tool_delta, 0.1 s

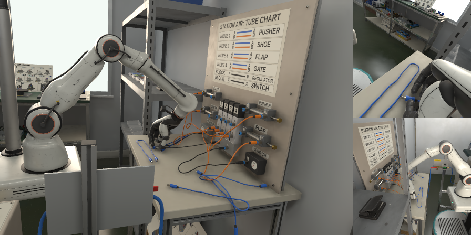R -73 452 1149, -18 96 -21, -57 7 82, 7, tips 25 46 155, 25 87 156, 9 62 105, -14 57 94, -30 55 84. Base. Camera 1311, 2 24 97, 100 -8 0

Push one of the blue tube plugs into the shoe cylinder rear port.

R500500501499500500500t499500500i500500501m500501500r500500499l500500500 B500500500
